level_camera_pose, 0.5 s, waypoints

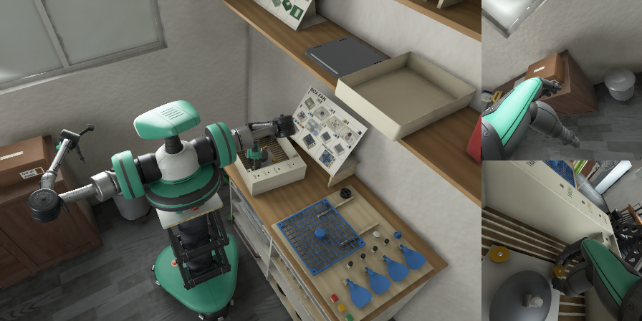R 83 1460 1280, -1 100 0, 13 1 -99, 24, tips 16 25 124, 24 64 125, 6 64 125, -10 40 66, -21 39 59. L -785 1176 1092, 0 100 0, 77 0 -64, 96, tips 15 12 123, 21 -106 124, 4 -106 125, -13 -107 122, -28 -104 102. Base. Camera 2271, 0 74 67, 100 1 0
R521865570499600500513501401024t500500500i500500500m500500500r500500500l500500500 L304794523500600500577500436096t500500500i500500500m500500500r500500500l500500500 B500500500

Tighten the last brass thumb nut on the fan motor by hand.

R521865570500600500445500417003t502531489i498486495m499486494r500500496l501501496 L304794523500600500577501436096 B500500501
